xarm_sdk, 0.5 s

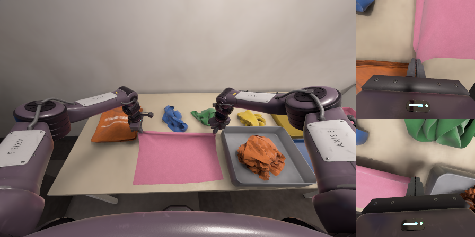R 582 -233 92, 0 0 -100, 31 -95 0, 1. L 580 232 95, 0 0 -100, -100 1 0, 2. Base. Head 0 50. Camera 135 0 755, 64 0 -77, 0 -100 0
right.set_servo_cartesian([582.2, -233.0, 91.7, -179.9, 0.1, 17.9])
right.set_gripper_position(10)
left.set_servo_cartesian([580.0, 232.1, 95.0, 180.0, -0.1, -90.3])
left.set_gripper_position(19)
base.move(0.0, 0.0, 0.0)
head.move(0.0, 50.1)

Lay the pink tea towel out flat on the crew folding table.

right.set_servo_cartesian([581.4, -233.7, 94.3, -179.8, 0.0, 34.1])
right.set_gripper_position(0)
left.set_servo_cartesian([578.6, 232.9, 97.3, 180.0, 0.0, -90.3])
left.set_gripper_position(3)
base.move(-0.2, 0.0, 0.0)
